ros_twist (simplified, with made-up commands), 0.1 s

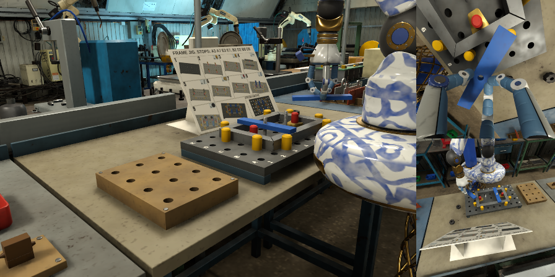R 95 -372 127, 2 2 -100, -19 -98 -2, 19, tips 0 -32 146, 8 8 142, -3 8 144. Base. Camera 432 638 298, 2 -96 -29, -100 -1 -2

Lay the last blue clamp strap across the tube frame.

twist: {linear: {x: 0.094, y: 0.062, z: 0.003}, angular: {x: 0.01, y: -0.01, z: -0.47}}
gripper: {position: 0.003}
thumb: {thumb_x: 0.000, thumb_y: 0.000, thumb_z: 0.000}
index: {index_x: 0.000, index_y: 0.000, index_z: 0.000}
middle: {middle_x: 0.000, middle_y: 0.000, middle_z: 0.000}
cmd_vel: {linear: {x: 0.000, y: 0.000}, angular: {z: 0.00}}
